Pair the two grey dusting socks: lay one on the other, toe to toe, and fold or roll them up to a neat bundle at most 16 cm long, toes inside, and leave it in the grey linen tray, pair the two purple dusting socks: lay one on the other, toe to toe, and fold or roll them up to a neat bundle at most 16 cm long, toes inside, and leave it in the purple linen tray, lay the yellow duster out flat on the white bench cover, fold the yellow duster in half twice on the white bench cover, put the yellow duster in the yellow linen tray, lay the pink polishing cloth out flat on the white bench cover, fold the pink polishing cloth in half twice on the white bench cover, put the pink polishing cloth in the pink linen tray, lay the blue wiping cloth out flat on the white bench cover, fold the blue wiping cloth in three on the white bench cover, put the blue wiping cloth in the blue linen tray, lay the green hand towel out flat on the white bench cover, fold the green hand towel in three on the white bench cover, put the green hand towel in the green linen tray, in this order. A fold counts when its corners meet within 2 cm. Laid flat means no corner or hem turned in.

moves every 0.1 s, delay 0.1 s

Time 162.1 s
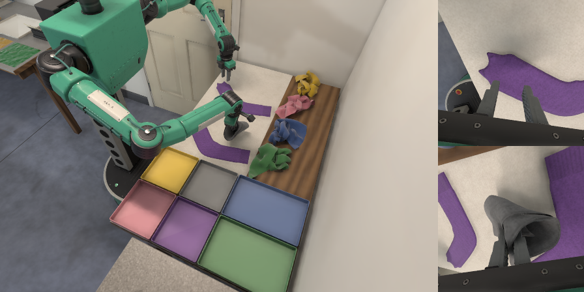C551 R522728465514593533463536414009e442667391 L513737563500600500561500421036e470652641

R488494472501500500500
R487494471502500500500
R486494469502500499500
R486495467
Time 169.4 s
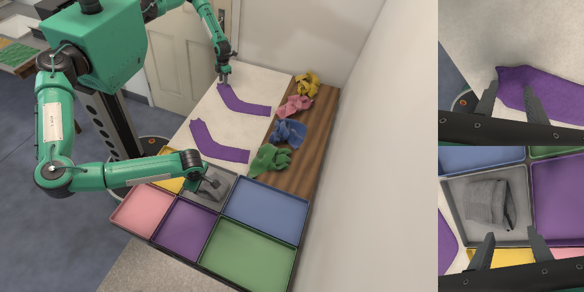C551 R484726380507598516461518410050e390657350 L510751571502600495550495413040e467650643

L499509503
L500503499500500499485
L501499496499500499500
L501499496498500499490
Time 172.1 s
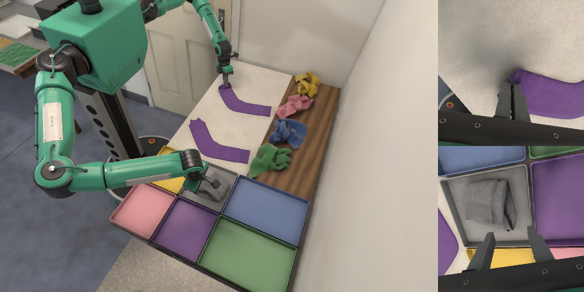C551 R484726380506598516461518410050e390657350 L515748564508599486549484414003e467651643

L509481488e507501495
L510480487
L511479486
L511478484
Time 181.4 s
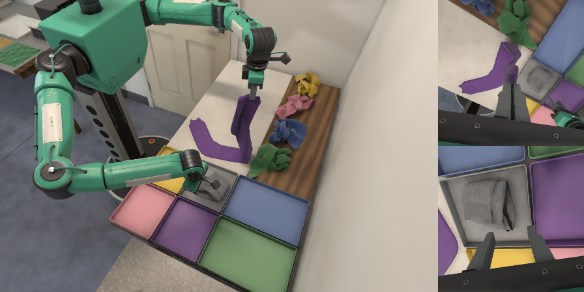C551 R484726380507598516461518410050e390656350 L533658433499600500491500400003e508625521

hold
hold
hold
L500501500
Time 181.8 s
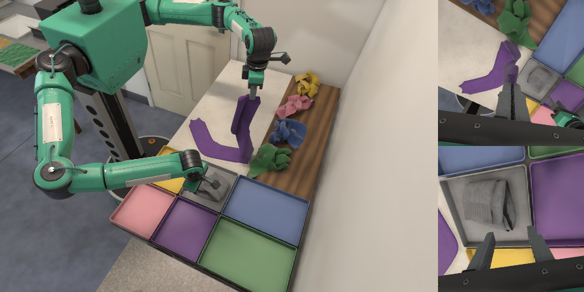C551 R484726380507598516461518410050e390656350 L533658433499600500491500400003e508625521

L501504498500499500500
L500507497
L498509497500498500500
L494510499
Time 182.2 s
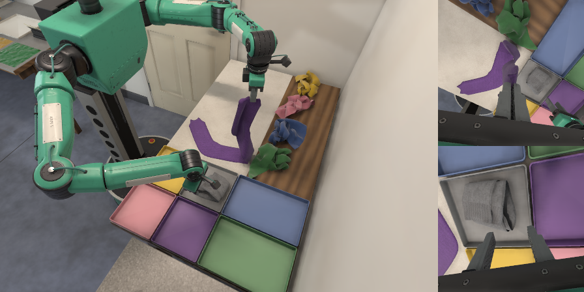C551 R484726380507598516461518410050e390656350 L533661432499600500492500400003e508626519

L490511501500498500500
L487511504500498499500
L485512506500497500500
L483513507500497500500
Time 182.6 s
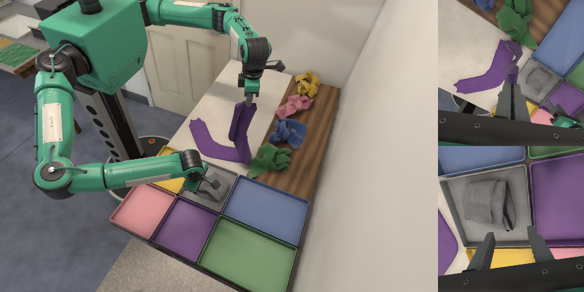C551 R484726380507598516461518410050e390656350 L529666432500600500495500400003e509629521

L483513507500497500500
L483512507500497500500
L483513508500497501500
L483513509500497501500e503507509
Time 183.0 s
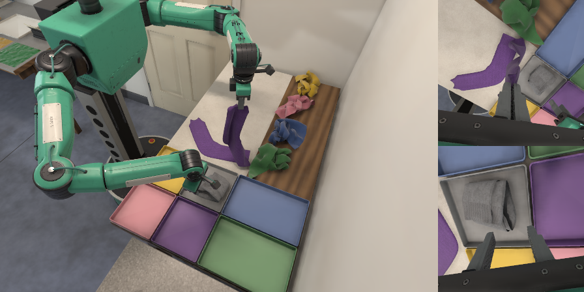C551 R484726380507598517461518410050e390656350 L522672434500600500500500400003e511633525

L484513509500497500500e503508508
L485512509500497500500e503508507
L486512508
L487510507500498500500
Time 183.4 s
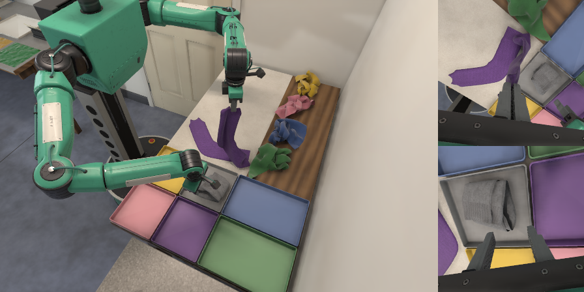C551 R484726380507598516461518410050e390656350 L516677437500600500504500400003e512637529

L488510507500498500500
L490510507500498500500
L492509507500498501500
L493507505
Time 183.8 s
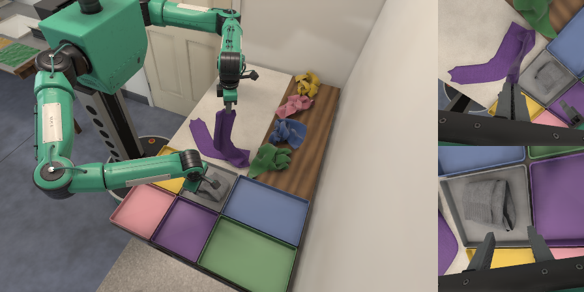C551 R484726380507598516461518410050e390656350 L511683440500600500507500400003e513640532

L495505504500499500500
L497502503
hold
hold
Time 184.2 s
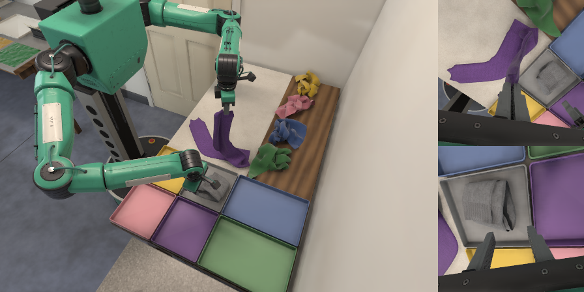C551 R484726380507598516461518410050e390656350 L510684440500600500508500400003e513641533

hold
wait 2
L500495502
L501490503
L502485504
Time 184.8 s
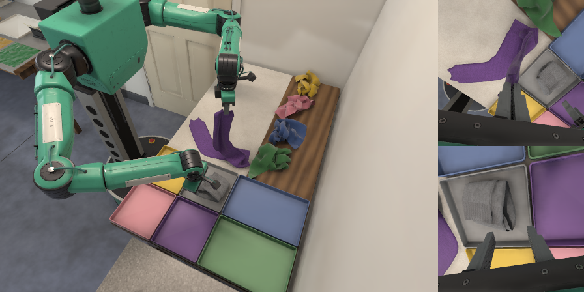C551 R484726380507598516461518410050e390656350 L510684440500600500508500400003e513641533

L503482504
L504480505
L505481505
L504484504
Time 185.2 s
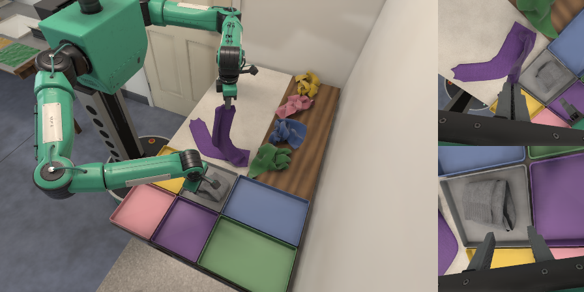C551 R484726380507598516461518410050e390656350 L512676442500600500508500400003e513637534

L502488504
L498496504500499500500
L493503505
L489507505500498500500
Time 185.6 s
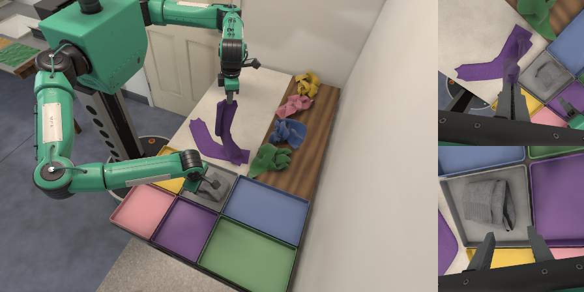C551 R484726380507598516461518410050e390656350 L513672443500600500509500400003e513636534

L487509506500498500500e501504504
L486510506500498500500
L485511507500497500500
L484513508500497500500
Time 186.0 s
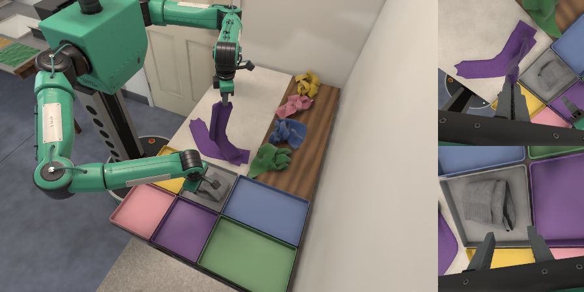C551 R484726380507598516461518410050e390656350 L507677445500600500512500401003e514638536

L483515509500497500500
L483515509500497501500
L483514508500497501500
L485514508500497500500
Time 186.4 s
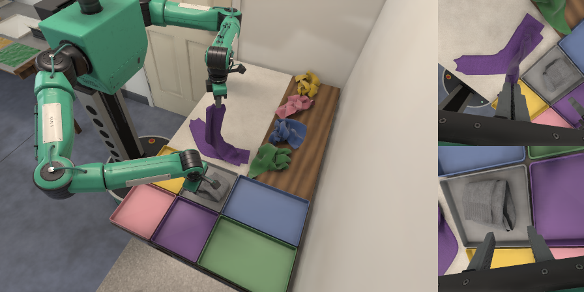C551 R484726380507598516461518410050e390656350 L501682447500600500516500401003e514642538

L486514507500497500500
L487512507499497500500
L488510507
L490508507500498500500
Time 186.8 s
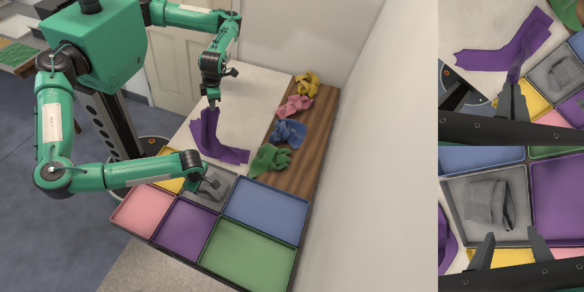C551 R484726380507598517461518410050e390656350 L495689450500600500520500402003e514647541

L492506505
L495503503500499500500
L498501502
hold
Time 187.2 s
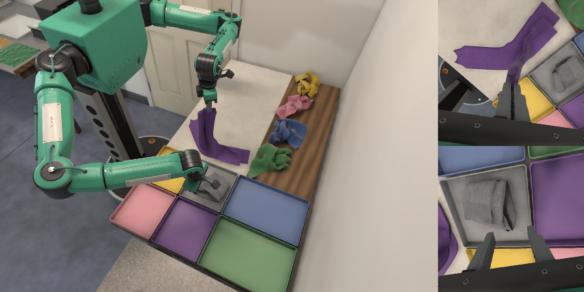C551 R484726380507598516461518410050e390656350 L492691451500600500522500402003e514648541

hold
hold
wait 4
R502498504499502500500 L498504503500499500500
R505498508499504500503 L496510504
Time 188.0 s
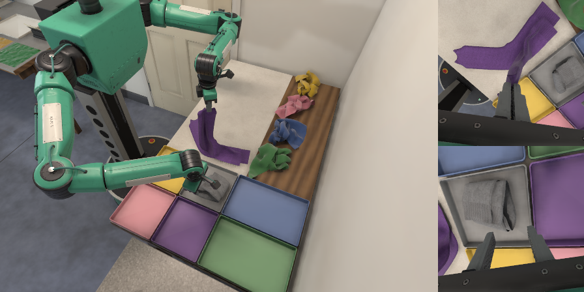C551 R484726380507598516460518410050e390656350 L492692451500600500522500402003e514648541

R507498511500506501500 L496514506500498500500e500505503
R508498511500508501494 L497515507
R509498512499509501500 L496516507500498500500
R510498513499510501500 L494518507500498500500
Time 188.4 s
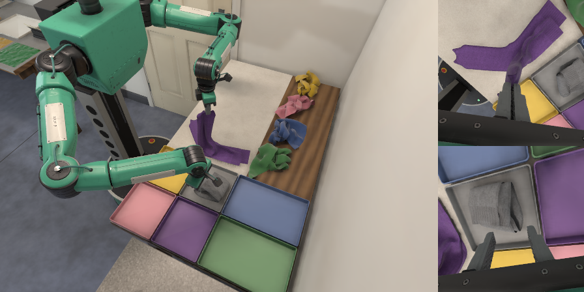C551 R487725384507599515452517414047e393657351 L491698453500600500524500403003e514650543

R511499515499511501500 L493520508500498500500
R511499516499511501500 L494522509500498500500
R512499517499512501500 L494523511499497500500
R513500517500513501500 L493524512499497500500
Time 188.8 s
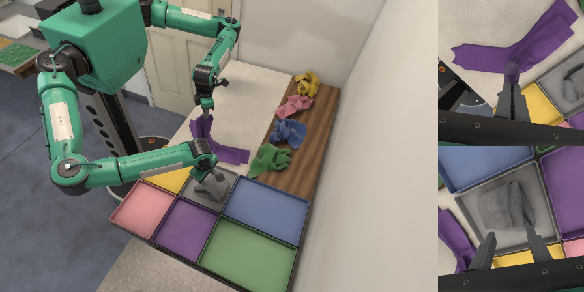C551 R492725390507599513438514423047e399658353 L489707456500600500527500404003e514655545

R514500518500514502503 L493523514499497499500
R514500519499515502497 L492524515498497499500
R515501520499515502500 L492525517497497499500
R515502520499515501500 L493524519497497499500e498512520
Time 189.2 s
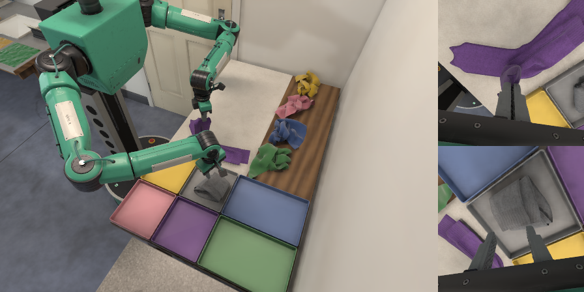C551 R498726397507599510423512437044e407659357 L486717462501600498531498405003e513661551

R516502521499516501500 L492524520498497499500e497511521
R516503521499516502500 L492524521498496499500e496513522
R516504521499516502500 L492524522497496499500e495514523
R515505522499516502500 L492524521497497499500
